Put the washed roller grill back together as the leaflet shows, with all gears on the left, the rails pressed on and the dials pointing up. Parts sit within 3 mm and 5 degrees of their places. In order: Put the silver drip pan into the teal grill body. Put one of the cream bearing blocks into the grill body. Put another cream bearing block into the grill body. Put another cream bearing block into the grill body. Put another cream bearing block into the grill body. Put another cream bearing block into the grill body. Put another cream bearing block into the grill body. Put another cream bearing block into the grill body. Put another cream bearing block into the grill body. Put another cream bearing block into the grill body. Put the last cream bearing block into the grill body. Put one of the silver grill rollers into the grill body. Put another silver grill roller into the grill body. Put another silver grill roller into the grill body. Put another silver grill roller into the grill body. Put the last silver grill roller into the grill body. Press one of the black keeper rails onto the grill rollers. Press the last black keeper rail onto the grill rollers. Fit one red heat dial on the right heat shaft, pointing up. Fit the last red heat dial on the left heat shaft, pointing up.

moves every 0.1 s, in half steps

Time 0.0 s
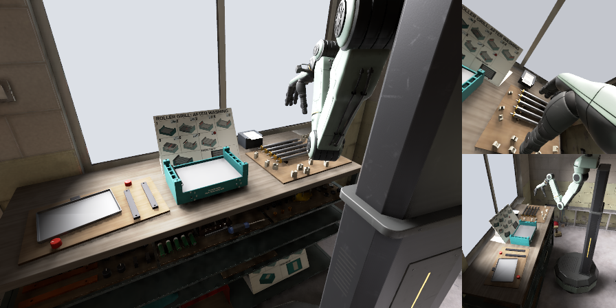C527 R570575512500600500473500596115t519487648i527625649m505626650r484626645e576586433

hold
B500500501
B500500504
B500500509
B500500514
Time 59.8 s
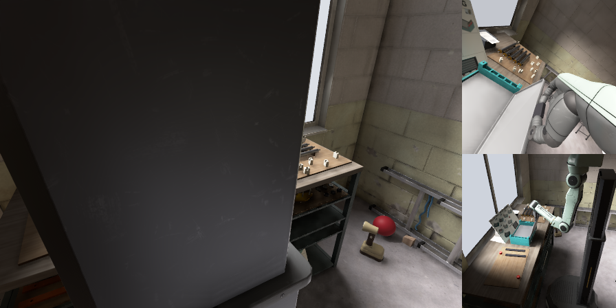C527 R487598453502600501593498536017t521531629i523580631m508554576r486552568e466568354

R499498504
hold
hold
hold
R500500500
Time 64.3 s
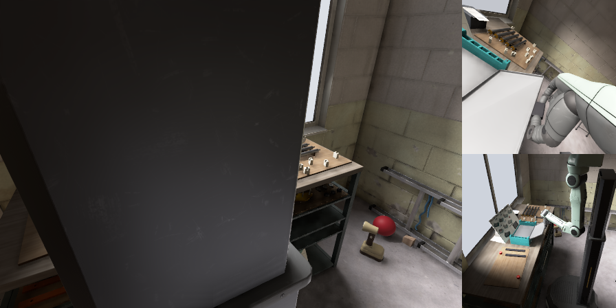C527 R499620431501600501593499536017t524531629i523579630m508554576r486552568e466567328

R505522491
R505520491
R504524493
R502526494
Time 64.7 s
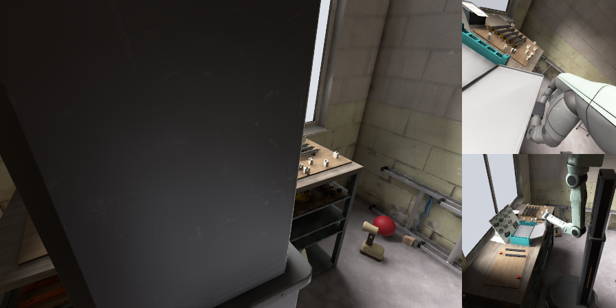C527 R500625429501600501593499536017t524531629i523579630m508554576r486552568e466567326

R502526491t501521492
R504526490
R505526494
R504528498
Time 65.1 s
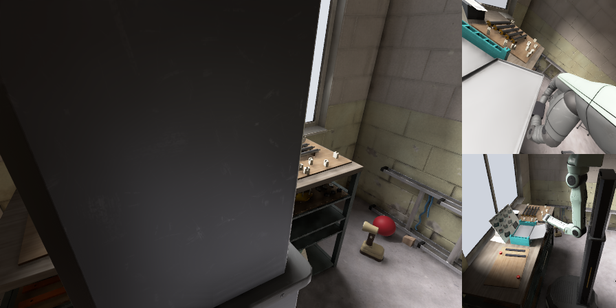C527 R501631427501600501593499536017t524531629i523579630m508554576r486552568e466567325

R502526501
R500526500
R497524503
R498524506
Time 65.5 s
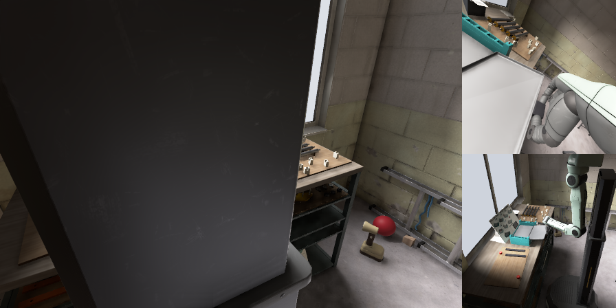C527 R500637428501600501593499536017t524531629i523579630m508554576r486552568e466567326

R496524507
R495522512
R495518512
R495512509
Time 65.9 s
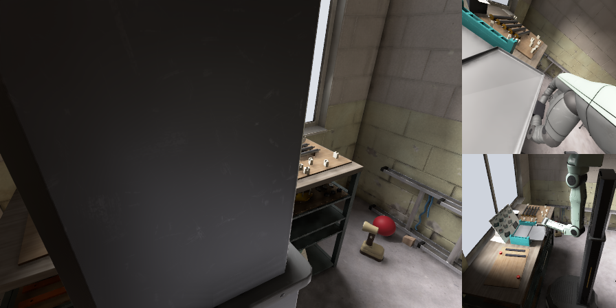C527 R499642430501600501593499536017t523531629i523579630m508554576r486552568e466567328

R496504505
R499500502500500497500
R500500500
hold
hold
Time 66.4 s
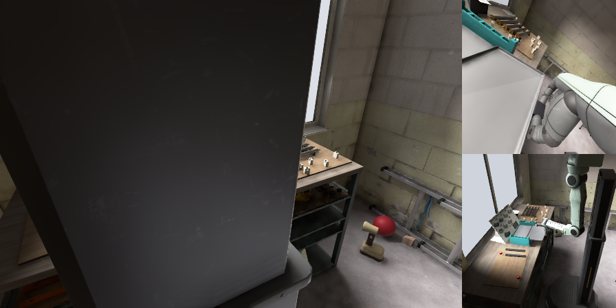C527 R499642431502600501593498536017t523531629i523579630m508554576r486552568e466567329

R496502505
R492506512
R489508519
R485508527t500520493
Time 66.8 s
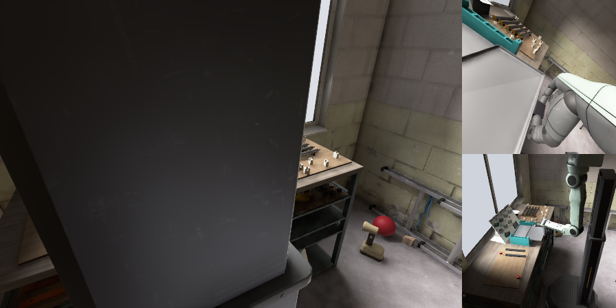C527 R497644434502600501593498536016t523531629i523579630m508554576r486552568e467568332

R482508532
R483508535
R483508538
R481506537
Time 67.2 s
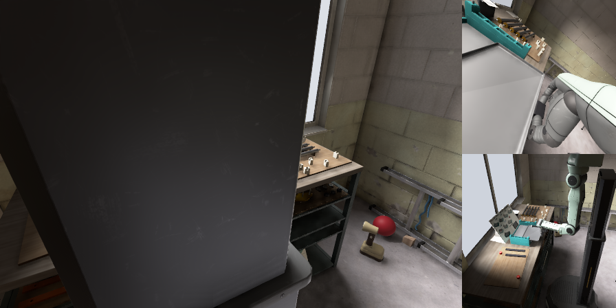C527 R493646442502600501593498536016t522531629i523579630m508554576r486552568e467568340

R483504538
R484502539
R481500537
R480500535
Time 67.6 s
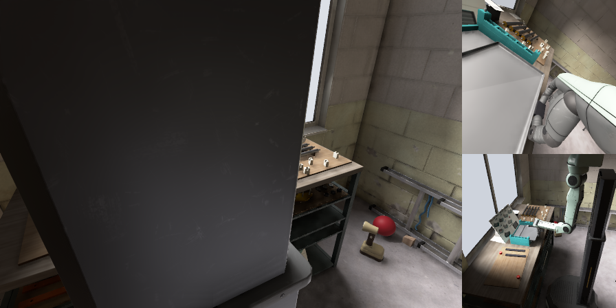C527 R489646450502600501593498536016t522531629i523579630m508554576r486552568e466568348

R480498538
R481498540
R484500539
R484502539
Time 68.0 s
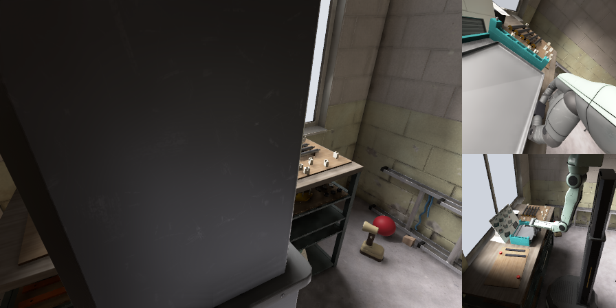C527 R485646459502600501593498536016t522531629i523579630m508554576r486552568e465567358

R486500528
R491498516
R495500512
R495500512
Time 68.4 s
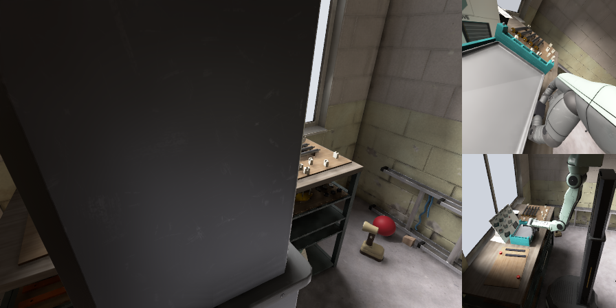C527 R483646463502600501593498536016t522531629i523579630m508554576r486552568e464566363

R496498510
R499496507
hold
R500500500
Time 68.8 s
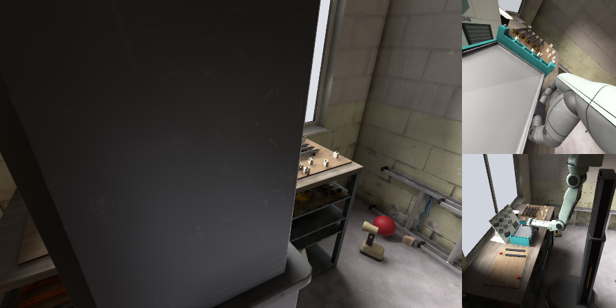C527 R483646464502600501593498536016t522531629i523579630m508554576r486552568e464566364

hold
hold
R497498500
R496498502
R495500503
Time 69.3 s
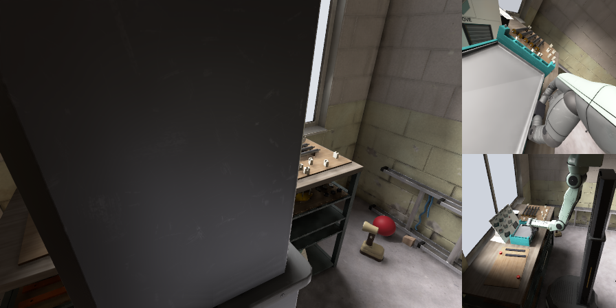C527 R482646464502600501593498536016t522531629i523579630m508554576r486552568e464566365

R495500503
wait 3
Rt501510497i502489495
Rt500501500i500499500
Rt500499500i500501500
